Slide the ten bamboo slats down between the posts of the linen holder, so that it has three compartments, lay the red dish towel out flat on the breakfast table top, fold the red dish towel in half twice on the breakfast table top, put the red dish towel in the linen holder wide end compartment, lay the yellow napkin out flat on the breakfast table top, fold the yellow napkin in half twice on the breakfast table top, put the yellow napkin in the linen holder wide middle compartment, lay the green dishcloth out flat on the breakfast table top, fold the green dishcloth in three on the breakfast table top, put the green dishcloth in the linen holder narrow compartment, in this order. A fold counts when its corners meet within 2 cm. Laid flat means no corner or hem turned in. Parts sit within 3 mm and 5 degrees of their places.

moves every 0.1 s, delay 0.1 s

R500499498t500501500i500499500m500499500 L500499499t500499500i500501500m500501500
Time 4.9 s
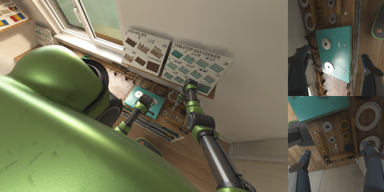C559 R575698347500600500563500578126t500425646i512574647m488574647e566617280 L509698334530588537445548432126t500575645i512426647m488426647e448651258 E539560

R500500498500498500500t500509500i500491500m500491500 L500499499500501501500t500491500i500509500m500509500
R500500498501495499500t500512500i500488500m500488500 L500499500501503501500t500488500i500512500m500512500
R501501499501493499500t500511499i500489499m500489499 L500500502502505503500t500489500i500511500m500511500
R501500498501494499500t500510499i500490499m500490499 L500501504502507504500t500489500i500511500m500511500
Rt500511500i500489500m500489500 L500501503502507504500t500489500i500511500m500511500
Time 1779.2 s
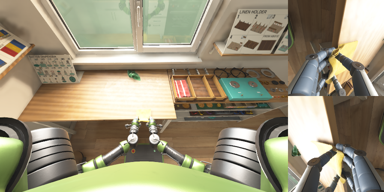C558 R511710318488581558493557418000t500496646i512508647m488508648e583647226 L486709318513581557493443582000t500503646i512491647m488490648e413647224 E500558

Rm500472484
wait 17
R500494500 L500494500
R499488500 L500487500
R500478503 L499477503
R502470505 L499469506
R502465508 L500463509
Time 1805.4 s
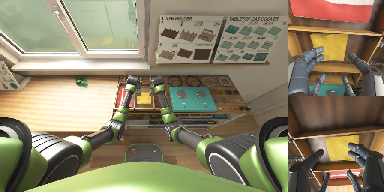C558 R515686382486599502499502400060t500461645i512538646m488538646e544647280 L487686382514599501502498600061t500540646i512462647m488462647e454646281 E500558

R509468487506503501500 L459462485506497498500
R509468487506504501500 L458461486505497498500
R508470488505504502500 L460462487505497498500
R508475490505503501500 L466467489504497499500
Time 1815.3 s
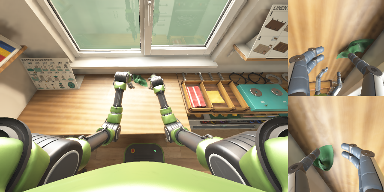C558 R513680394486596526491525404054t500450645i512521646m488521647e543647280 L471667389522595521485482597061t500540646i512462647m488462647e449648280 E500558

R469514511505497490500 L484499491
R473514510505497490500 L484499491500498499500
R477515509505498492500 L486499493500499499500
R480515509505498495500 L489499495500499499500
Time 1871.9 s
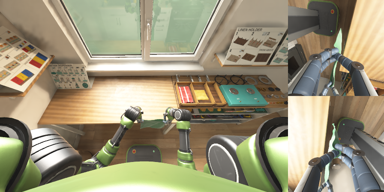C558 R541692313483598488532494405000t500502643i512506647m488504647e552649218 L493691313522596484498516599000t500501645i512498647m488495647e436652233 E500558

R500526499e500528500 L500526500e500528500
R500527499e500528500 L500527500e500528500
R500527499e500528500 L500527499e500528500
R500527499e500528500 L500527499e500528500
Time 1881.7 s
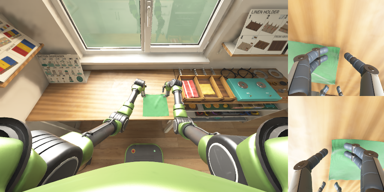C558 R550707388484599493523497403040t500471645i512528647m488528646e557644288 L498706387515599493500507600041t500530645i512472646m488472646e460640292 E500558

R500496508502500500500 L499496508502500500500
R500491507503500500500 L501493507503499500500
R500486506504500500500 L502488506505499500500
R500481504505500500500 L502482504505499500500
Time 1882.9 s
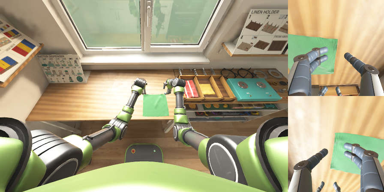C558 R550691386485599508526512404040t500471645i512528647m488528646e556648279 L499691386514599509498492600041t500530645i512472646m488472646e459645283 E500558

L500493492501500500500
R500497497 L500497497
hold
hold
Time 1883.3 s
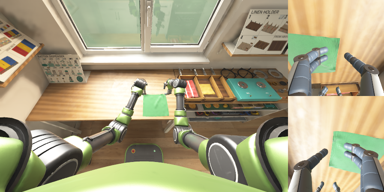C558 R550688384486598511527514405040t500471645i512528647m488528646e556649275 L499688383514598511498490599041t500530645i512472646m488472646e458646280 E500558

hold
hold
hold
R499499499
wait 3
R500499499500500499500
R501500498501499498500
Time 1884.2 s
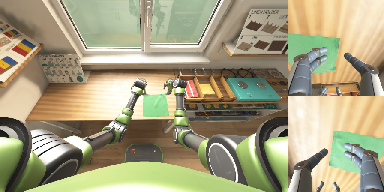C558 R550687383486598511527514405040t500471645i512528647m488528646e556649275 L499688383514598511498490599041t500530645i512472646m488472646e458646280 E500558

R503501498501497496500
R506502498502495494500
R508503498502493491500
R510504498503492489500
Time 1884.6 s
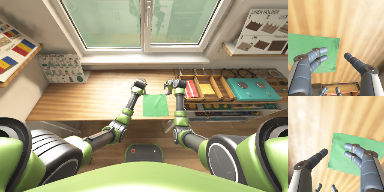C558 R551688383490599511531514406040t500471645i512528647m488528646e556650275 L499688383514598511498490599041t500530645i512472646m488472646e458646280 E500558

R512505498504491487500
R514505498504489485500
R516505498504487483500
R517505499505485481500
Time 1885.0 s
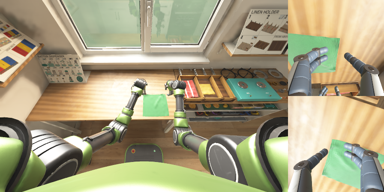C558 R556690383503599515542512410040t500471645i512528647m488528646e556650273 L499688383514598511498490599041t500530645i512472646m488472646e458646280 E500558

R519504499505483479500
R520503500506482477500
R521502500506481475500
R520501501506479474500
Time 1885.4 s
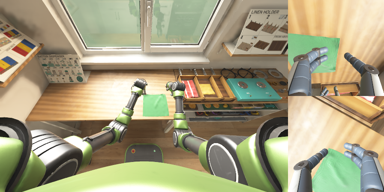C558 R562691383521595522560505420040t500471645i512528647m488528646e555651271 L499688383514598511498490599041t500530645i512472646m488472646e458646280 E500558

R520499502505477472500
R519497503505475470500
R518495504505474469500
R516492505505473467500
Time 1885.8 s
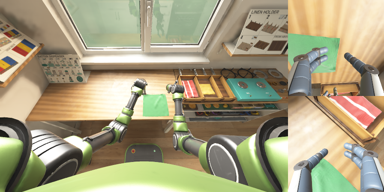C558 R569691384542583536577488437040t500471645i512528647m488528646e555652268 L499688383514598511498490599041t500530645i512472646m488472646e458646280 E500558

R513490506505471466500
R509489506505470465500
R505487507504468464500
R501486507504467463500
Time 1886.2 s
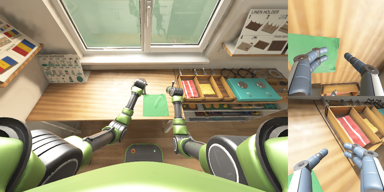C558 R574688387555563555584461462040t500471645i512528647m488528646e554653264 L499688383514598511498490599041t500530645i512472646m488472646e458646280 E500558

R496485507503465462500
R490485507503464461500
R484484507502463461500
R479484507502463460500
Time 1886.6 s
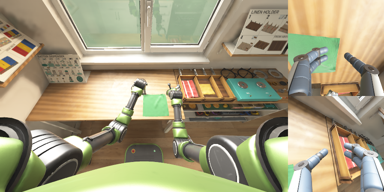C558 R573683390550538578570429490040t500471645i512528647m488528646e554653259 L499688383514598511498490599041t500530645i512472646m488472646e458646280 E500558

R474484506502462460500
R469485504502461460500
R466485503501461461500
R463486501501461461500
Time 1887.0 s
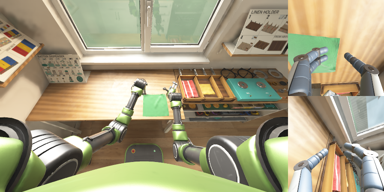C558 R566678392530521593538408508040t500471645i512528647m488528646e554654255 L499688383514598511498490599041t500530645i512472646m488472646e458646280 E500558

R462489499501461461500
R461491496501460461500
R461494493501460461500
R463497490500461461500
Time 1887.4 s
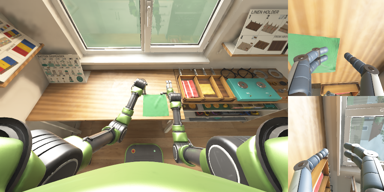C558 R551674393491515598486402513040t500471645i512528647m488528646e554654254 L499688383514598511498490599041t500530645i512472646m488472646e458646280 E500558

R465500487500462461500
R469503484500462461500
R473506482499463462500
R477508480499464462500
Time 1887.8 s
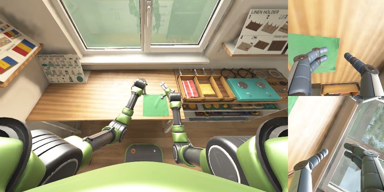C558 R540675389459526588444417498040t500471645i512528647m488528646e553654253 L499688383514598511498490599041t500530645i512472646m488472646e458646280 E500558

R482510478499465463500
R487512477499465463500
R492513476498466464500
R496513476498468465500
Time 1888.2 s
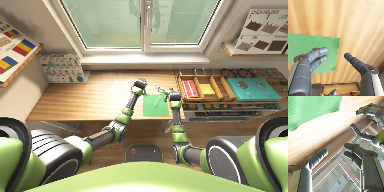C558 R534678382444547568421445472040t500471645i512528647m488528646e553654253 L499688383514598511498490599041t500530645i512472646m488472646e458646280 E500558

R500513477498469466500
R504512478498470467500
R508510479498472468500
R511509480497473470500
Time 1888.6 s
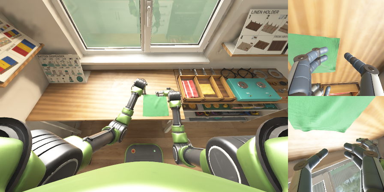C558 R534683374445569548420475445040t500471645i512528647m488528646e553654253 L499688383514598511498490599041t500530645i512472646m488472646e458646280 E500558

R513508482497475471500
R515506484497476472500
R516504486498477474500
R516503487498479475500
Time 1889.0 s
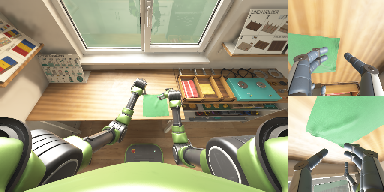C558 R539686369459586532434496425040t500471645i512528647m488528646e553654253 L499688383514598511498490599041t500530645i512472646m488472646e458646280 E500558

R516502488498481477500
R516501490498483479500
R515499492498484481500
R514499493498485482500
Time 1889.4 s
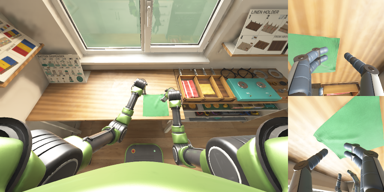C558 R544687365476594523452509413040t500471645i512528647m488528646e553654252 L499688383514598511498490599041t500530645i512472646m488472646e458646281 E500558

R513498494498487484500
R511498495498489486500
R510498496498491488500
R508498497499493491500
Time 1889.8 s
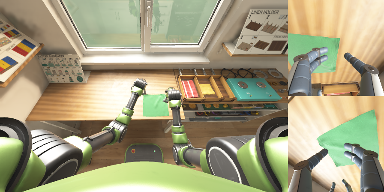C558 R549687363490598518466514407040t500471645i512528647m488528646e553654252 L499688383514598511498490599041t500530645i512472646m488472646e458646280 E500558

R506498497499494493500
R504498498499496495500
hold
R501499499500499498500
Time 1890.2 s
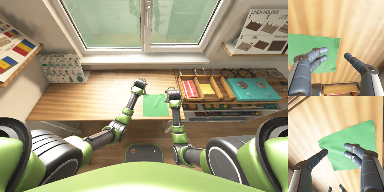C558 R551687363496599517474515405040t500471645i512528647m488528646e553654252 L499688383514598511498490599041t500530645i512472646m488472646e458646281 E500558

hold
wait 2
R499499499 L499499499
R498499499 L497499499 B500498500
R495499499 L495499499 B500496500
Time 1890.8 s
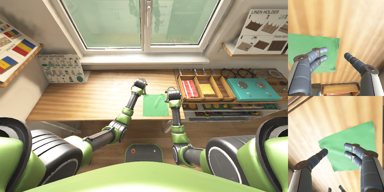C558 R551687363498599517474516405040t500471645i512528647m488528646e553654252 L499688383514598511498490599041t500530645i512472646m488472646e458646281 E500558

R493499499 L493499499 B500494500
R491499499 L491499499 B500492500
R489499499 L488500499 B500490500
R486499499 L486500499 B500488500
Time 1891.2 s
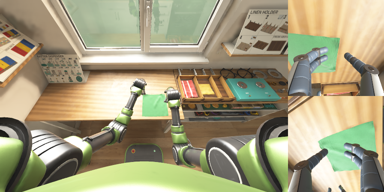C558 R550687363498599517474516405040t500471645i512528647m488528646e553654252 L497688383514598511498490599041t500530645i512472646m488472646e458646280 E500558

R483499499 L483499500 B500487500
R481499500 L482499500 B499486499
R480500500 L480499500 B499485499
R479499500 L479499499 B500484500
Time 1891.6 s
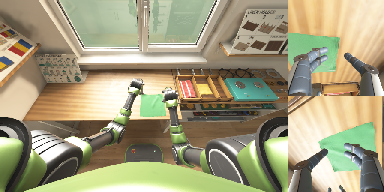C558 R545687363498599517474516405040t500471645i512528647m488528646e553654253 L492688383514598511498490599041t500530645i512472646m488472646e456647279 E500558

R479499499 L478499499 B500483500
R478499500 L478500500 B500483500
R478500499 L478500500 B500483500
R479499499 L479499499 B500484500
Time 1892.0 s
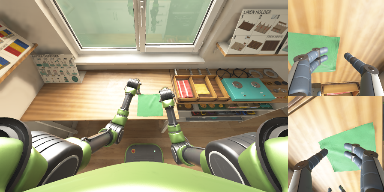C558 R538687363498599517474516405040t500471645i512528647m488528646e552654254 L486688383514598511498490599041t500530645i512472646m488472646e453648278 E500558

R479500499 L479499499 B499485499
R481499499 L481499499 B499487499
R482499499 L482499499 B500488500
R484499500 L484499499 B500489500
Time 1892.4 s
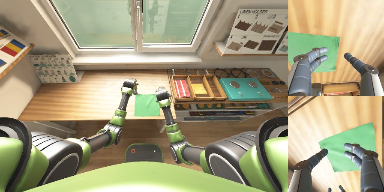C558 R531687363498599517474516405040t500471645i512528647m488528646e551654255 L479688383514598511498490599041t500530645i512472646m488472646e451648277 E500558

R486499500 L487500500 B500491500
R490500500 L489500500 B500493500
R492499499 L492499499 B500495500
hold
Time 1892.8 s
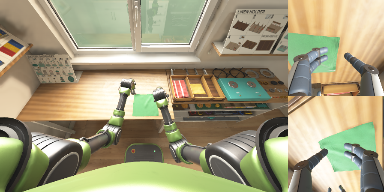C558 R527687363498599517474516405040t500471645i512528647m488528646e550654256 L474688383514598511498490599041t500530645i512472646m488472646e450649276 E500558

hold
L498499499
hold
hold
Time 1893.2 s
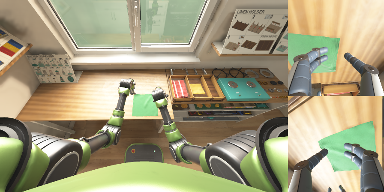C558 R526686363498599517474516405040t500471645i512528647m488528646e550654257 L474688383514598511498490599041t500530645i512472646m488472646e450649276 E500558

hold
R500500499501499500500 L502499492501500501500
R498500498501497499500 L503500484502500501500
R497502497502495499500 L504502472503499502500
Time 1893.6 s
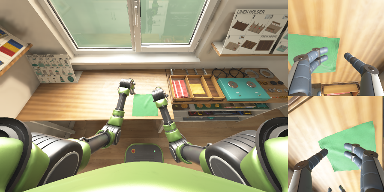C558 R526687363498599517474516405040t500471645i512528647m488528646e550654257 L473688383514598511498490599041t500530645i512472646m488472646e449649276 E500558

R495504496502493499500 L505503463504499503500
R495507495502492499500 L505505459504498504500
R495508494503491499500 L504507460505498505500
R496510493503491498500 L505508464505499505500
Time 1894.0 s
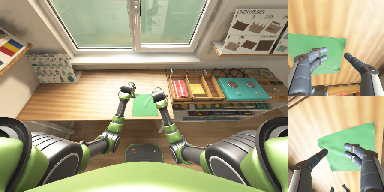C558 R525688362498598519481518403040t500471645i512528647m488528646e550654255 L475689374511598515497486599041t500530645i512472646m488472646e449652266 E500558

R497511492503491498500 L505509467505499505500
R497513492503492498500 L506510471505499504500
R497514491503492499500 L506511475504499504500
R498516490502494498500 L505514478503499504500
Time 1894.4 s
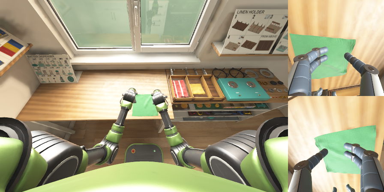C558 R524691361498598521491521403040t500471645i512528647m488528646e552654251 L476691363505598520497480598041t500530645i512472646m488472646e446654254 E500558

R498517489502497498500 L505517481
R497520487501499498500 L505520482502500503500
R497520485501500498500 L504521485
R498518487501500498500 L503520487501500502500
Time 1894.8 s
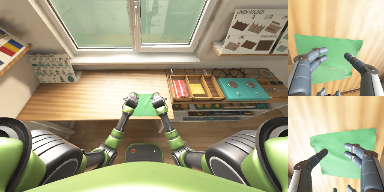C558 R523697358499597523496523403040t500471645i512528647m488528646e553654247 L478696357501597523496477597041t500530645i512472646m488472646e444654248 E500558

R499514488 L501516491
R500509493501500499500 L500510495501500501500
R500504496 L500505497
hold
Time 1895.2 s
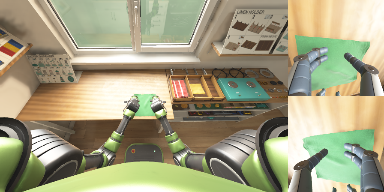C558 R522702354500597524496524403040t500471645i512528647m488528646e554654244 L478702354500597524497476597041t500530645i512472646m488472646e443654245 E500558

L500500499
hold
hold
R501500510 L499499510
R502500522499500500500 L498499522499500500500
